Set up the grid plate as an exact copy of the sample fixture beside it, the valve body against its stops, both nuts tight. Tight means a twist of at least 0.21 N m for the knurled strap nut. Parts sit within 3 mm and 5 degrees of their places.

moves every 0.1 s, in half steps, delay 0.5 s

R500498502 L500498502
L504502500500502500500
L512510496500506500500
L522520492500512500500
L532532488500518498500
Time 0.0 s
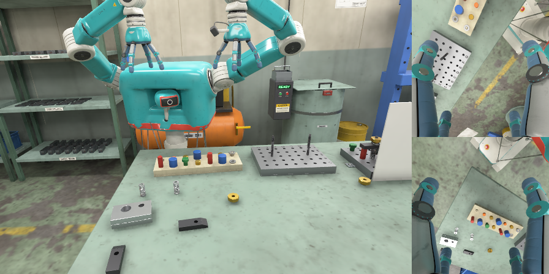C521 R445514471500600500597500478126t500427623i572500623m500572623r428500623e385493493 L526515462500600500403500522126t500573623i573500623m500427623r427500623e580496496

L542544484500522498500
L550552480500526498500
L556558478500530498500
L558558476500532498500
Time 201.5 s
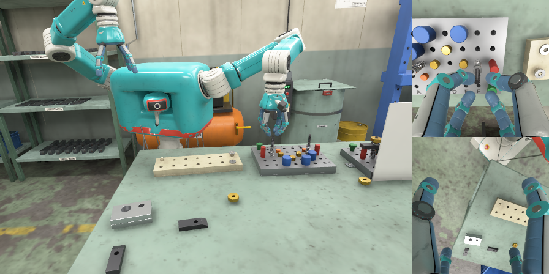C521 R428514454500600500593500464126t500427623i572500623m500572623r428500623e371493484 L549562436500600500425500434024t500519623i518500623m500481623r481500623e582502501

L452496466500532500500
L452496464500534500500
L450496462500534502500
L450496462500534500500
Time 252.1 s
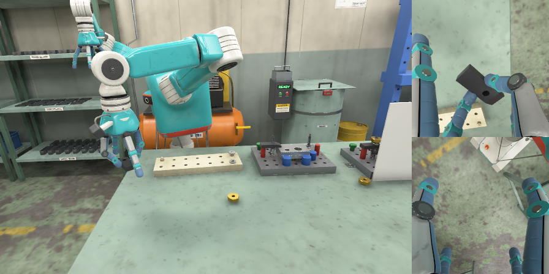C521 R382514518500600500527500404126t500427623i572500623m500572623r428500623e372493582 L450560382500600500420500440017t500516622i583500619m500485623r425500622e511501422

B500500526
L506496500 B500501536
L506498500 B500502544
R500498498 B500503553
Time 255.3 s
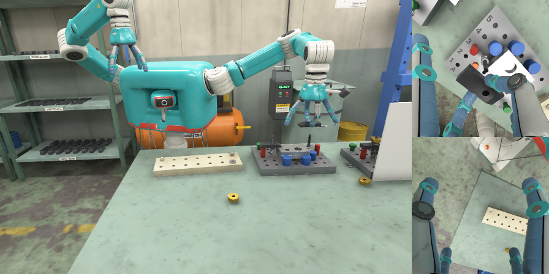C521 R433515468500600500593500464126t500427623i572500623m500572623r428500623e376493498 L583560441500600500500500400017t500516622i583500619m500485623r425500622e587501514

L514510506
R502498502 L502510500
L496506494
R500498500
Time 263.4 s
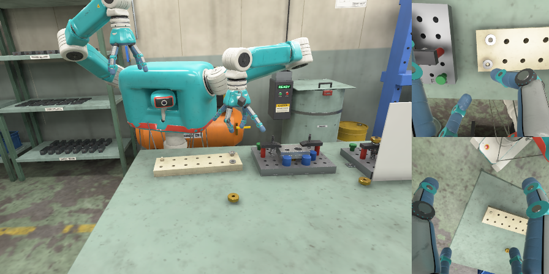C521 R433515468500600500593500464126t500427623i572500623m500572623r428500623e376493498 L521566443501600501431501428039t500527623i596500608m500474623r403500608e582511482

L500502502
hold
hold
hold
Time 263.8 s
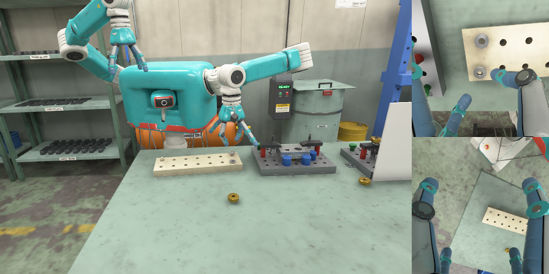C521 R433515468500600500593500464126t500427623i572500623m500572623r428500623e376493498 L519576443501600500429501429039t500527623i596500608m500474623r403500608e581513480

Lt500507503i497500503m500493503r504500503
Lt500522505i489500508m500478504r511500508
Lt500536502i482500512m500463502r518500512
Lt500536498i480500512m500461498r520500512
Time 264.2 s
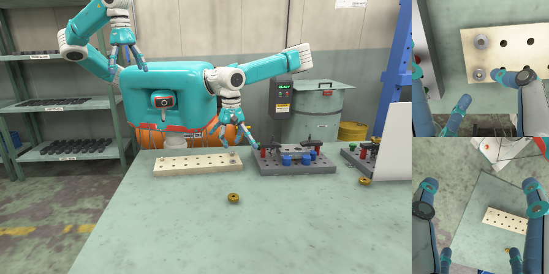C521 R433515468500600500593500464126t500427623i572500623m500572623r428500623e376493498 L519577444500600500430500429039t500527623i596500608m500474623r403500608e581513480

Lm500472496
Lt500514496i492500504
Lt500507498
Lt500503499
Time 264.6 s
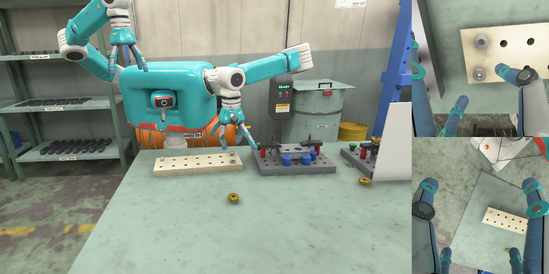C521 R433515468500600500593500464126t500427623i572500623m500572623r428500623e376493498 L519576444500600500430500429078t500547627i587500615m500455627r413500615e581513480

hold
Lt500495500i495500500m500504500r505500500
L500502502t500487500i487500500m500512500r512500500
L500506502t500488500r512500500
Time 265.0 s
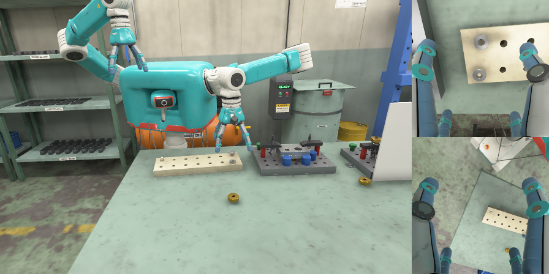C521 R433515468500600500593500464126t500427623i572500623m500572623r428500623e376493498 L519576444500600500430500429126t500572623i574500623m500428624r427500623e581513480

L502510502t500490500i489500499m500510499r511500499
L502510500t500494500i489500500m500510499r511500500
L502510500500498502500t500495500i488500500m500511500r511500500
L500510502t500495500i488500500m500512500r512500500
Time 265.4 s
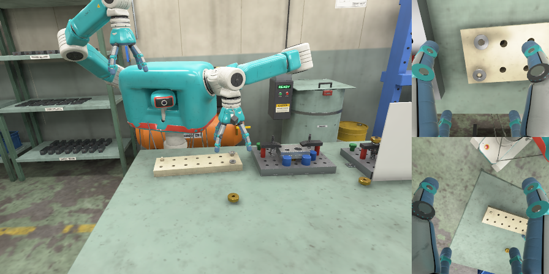C521 R433515468500600500593500464126t500427623i572500623m500572623r428500623e376493498 L519577444500600500430500429121t500568623i568500624m500433624r432500624e581513480

L502510502t500494500i488500500m500512500r512500500
L500508502t500493500i488500500m500512500r512500500
L500508502t500492500i488500500m500512500r512500500
L500508502t500491500i488500500m500512500r512500500
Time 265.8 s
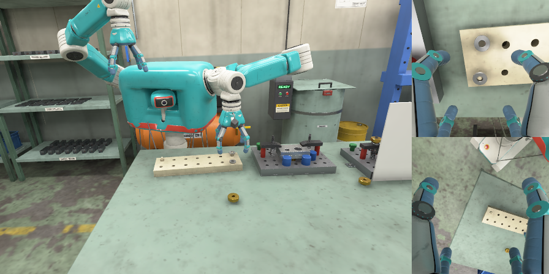C521 R433515468500600500593500464126t500427623i572500623m500572623r428500623e376493498 L520580444500600500430500429097t500556623i553500623m500446623r447500623e582514480

L500508502t500491500i488500500m500512500r512500500
L500508500t500489500i488500500m500512500r512500500
L500504500t500488500i495500500m500505500r505500500
Lt500488500i495500500m500506500r506500500
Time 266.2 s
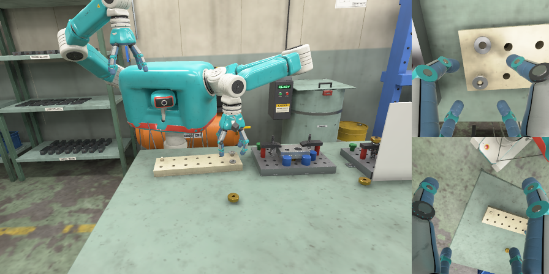C521 R433515468500600500593500464126t500427623i572500623m500572623r428500623e376493498 L520583444500600500430500428072t500547623i538500623m500461623r462500623e582514479

Lt500488500i497500500m500504500
Lt500497499i492500498m500508498r508500498
Lt500497500i498500500m500502500r502500500
Lt500497499i497500499m500504499r504500499
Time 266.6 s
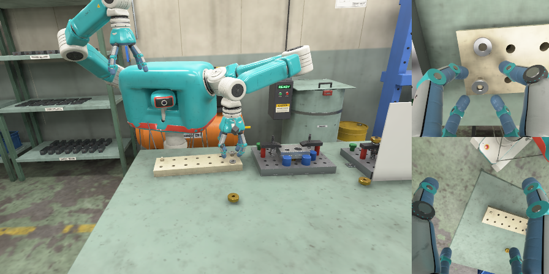C521 R433515468500600500593500464126t500427623i572500623m500572623r428500623e376493498 L520585444500600500430500428050t500536623i527500623m500472623r473500623e581515479

L502498502t500497501i498500501m500502501r502500501
Lt500495500i496500500m500504500r504500500
Lt500496500m500504500r504500500
L500498502t500494500i495500500m500505500r505500500
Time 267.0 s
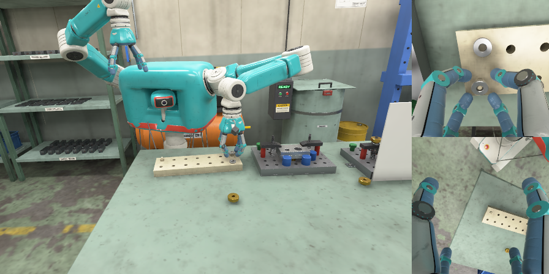C521 R433515468500600500593500464126t500427623i572500623m500572623r428500623e376493498 L520585444500600500430500428036t500527623i522500622m500478623r478500623e581515479

Lt500495500i496500500m500505500r505500500
Lt500495500i496500500m500505500r505500500
Lt500495500m500505500r505500500
Lt500499499i499500499m500501499r502500499
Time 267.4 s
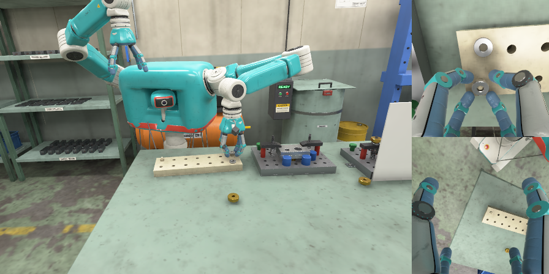C521 R433515468500600500593500464126t500427623i572500623m500572623r428500623e376493498 L520585444500600500430500428026t500521623i519500623m500481623r482500623e582515479

Lt500496498i493500497m500506497r507500497
L502488502t500493496i488500494m500511494r511500494
L502478502i489500495
L502468502r510500495
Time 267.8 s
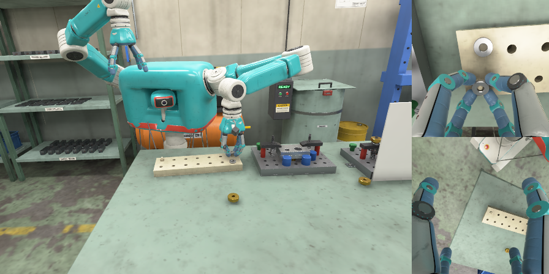C521 R433515468500600500593500464126t500427623i572500623m500572623r428500623e376493498 L520585444500600500430500428019t500517624i517500624m500485624r485500624e582515479

L504462500m500509496
L510452500
L522444498
L550452494
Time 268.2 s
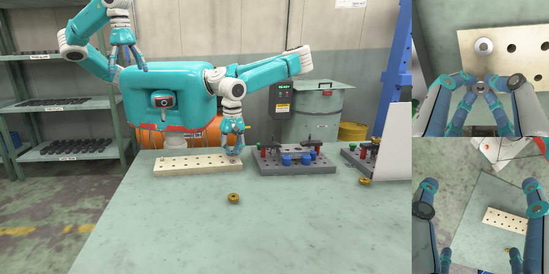C521 R433515468500600500593500464126t500427623i572500623m500572623r428500623e376493498 L520583444500600500430500428016t500516623i516500623m500486623r486500623e582514479

L576464488
L592472486e516478566
L592474486
L584474486
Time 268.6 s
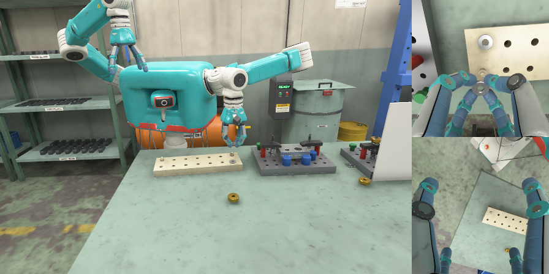C521 R433515468500600500593500464126t500427623i572500623m500572623r428500623e376493498 L522574443500600500430500428016t500516623i516500623m500486623r486500623e583511484

L574476488
L552484494
L532492496
L516504498
